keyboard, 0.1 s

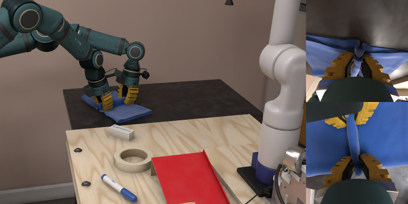R -164 626 1522, 22 96 17, 61 0 -79, 9. L -88 626 1580, -18 97 -14, 61 0 -79, 9. Camera 629, 1 37 93, 100 -3 0

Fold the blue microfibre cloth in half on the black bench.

R> r4 x1 L> r3 x1
